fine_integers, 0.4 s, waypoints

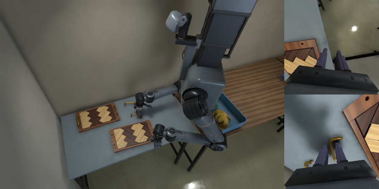R 368 -65 28, 0 0 -100, -3 100 0, 26. L 192 228 78, 0 0 -100, -15 99 0, 30. Camera 244 831 1305, 8 -66 -75, -99 -16 4
36814,-6499,2819,523,-31400,-32,2645,19177,22765,7798,2339,-31283,-30,3001

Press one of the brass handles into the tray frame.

36758,-6548,1665,524,-31415,-44,2645,19180,22755,7797,2332,-31283,-30,3001
